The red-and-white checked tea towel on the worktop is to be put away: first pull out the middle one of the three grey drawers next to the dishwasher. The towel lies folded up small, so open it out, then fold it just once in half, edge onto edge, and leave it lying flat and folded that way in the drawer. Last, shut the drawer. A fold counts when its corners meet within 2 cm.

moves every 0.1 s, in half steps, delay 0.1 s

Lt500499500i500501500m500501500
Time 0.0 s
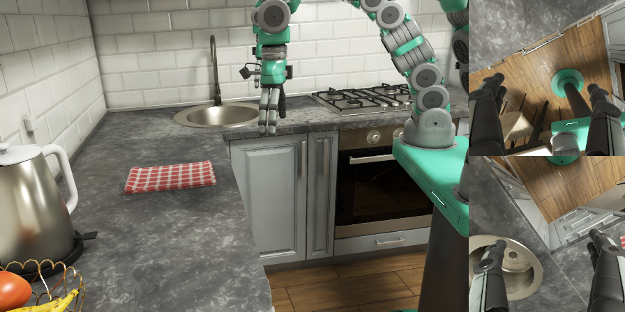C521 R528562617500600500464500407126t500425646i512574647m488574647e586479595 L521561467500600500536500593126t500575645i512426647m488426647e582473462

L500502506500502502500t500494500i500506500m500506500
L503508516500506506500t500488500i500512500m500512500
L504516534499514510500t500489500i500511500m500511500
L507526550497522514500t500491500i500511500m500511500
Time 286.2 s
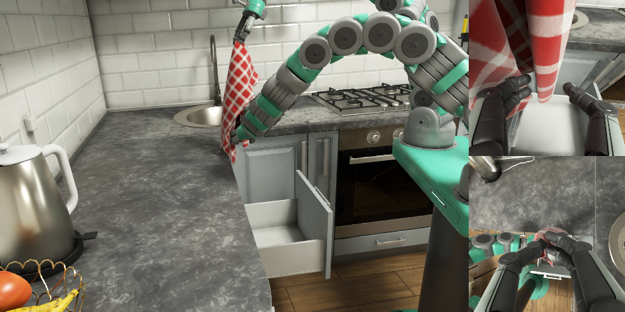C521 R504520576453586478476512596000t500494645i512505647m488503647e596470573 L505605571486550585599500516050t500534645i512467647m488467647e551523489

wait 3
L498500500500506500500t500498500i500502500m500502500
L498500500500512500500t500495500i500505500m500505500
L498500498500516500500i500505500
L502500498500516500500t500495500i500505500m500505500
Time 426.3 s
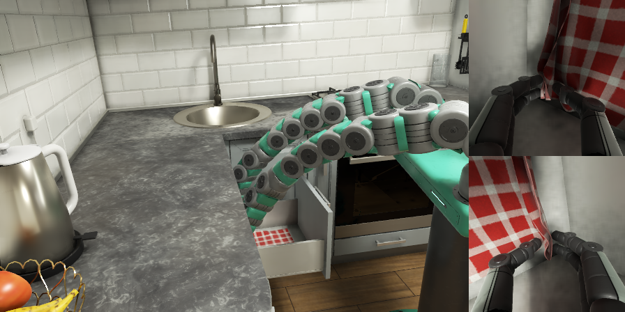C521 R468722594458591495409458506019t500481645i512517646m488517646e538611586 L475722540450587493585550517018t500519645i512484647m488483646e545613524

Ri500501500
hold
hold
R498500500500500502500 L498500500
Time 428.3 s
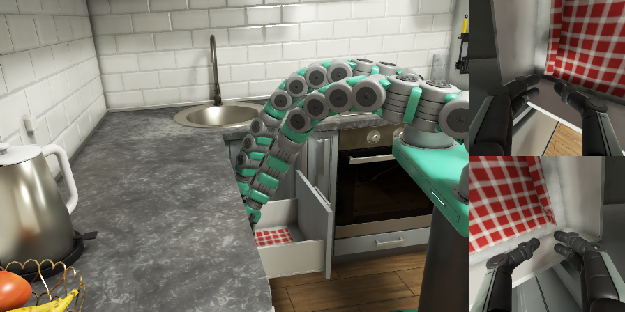C521 R488690597463593496407463508022t500480645i512519646m488519646e544570593 L495690543453588495586547519022t500520645i512481646m488481646e553573531

R562452506499504488500 L562452502499498490500
R540468504500504492500 L540468502500498492500
R520484501500502494500 L520486501
L506494500
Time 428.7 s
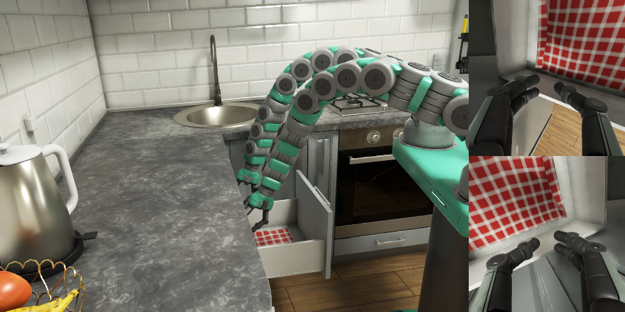C521 R498682598468595496406468510022t500480645i512519646m488519646e547560594 L504683544458590495588543520022t500520645i512481646m488481646e557563532

hold
hold
R506510500500498498500 L508512502500500498500
R516524497500496498500 L516526503500502494500
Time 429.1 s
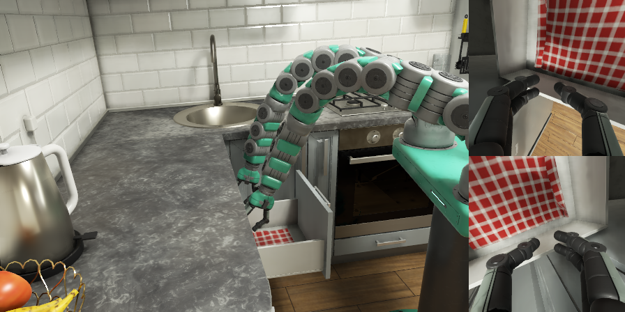C521 R498682598469595496405469510022t500480645i512519646m488519646e547560593 L505682544458591495589542520022t500520645i512481646m488480646e558562532

R530544496502494496500 L528544504499504488500
R540560496504492494500 L538558504499504486500
R546568495504490492500 L546570505501506484500
R550572495504490492500 L548574505501506482500
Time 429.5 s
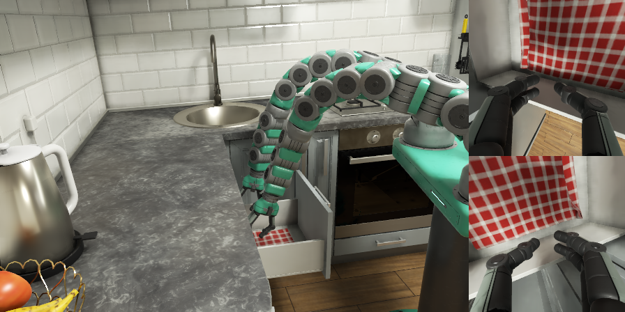C521 R505693597472596496404473505022t500480645i512519646m488519646e547566595 L512693545466594496592534517022t500520645i512481646m488481646e557568533

R552576495504490492500 L547572507501506484500
R548574495504490492500 L543570508501506486500
R538568498504494494500 L538570506499506488500
R530564498502496496500 L528564502
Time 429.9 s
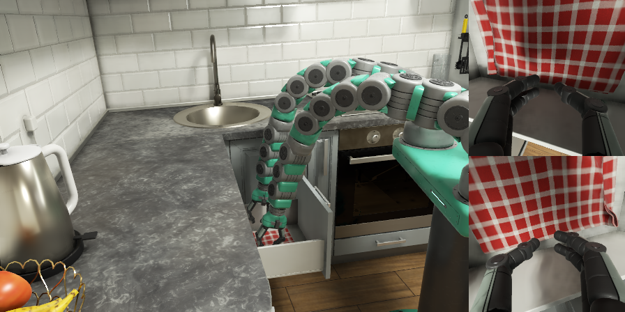C521 R515709597478598496402478497022t500480645i512519646m488519646e547578596 L522709546477597497596523513022t500520645i512481646m488481646e557581534

R522558501 L520556503
R514548501 L516548501502500498500
R510536501 L510536501
R508528500 L504526502
